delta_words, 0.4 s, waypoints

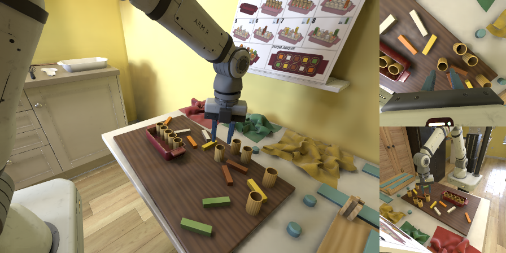R 101 302 446, 0 100 0, 98 0 -18, 35. Camera 404, 1 51 86, 100 -1 0

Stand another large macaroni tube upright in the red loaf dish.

R down 37 near 1 tipaway 1 open 8
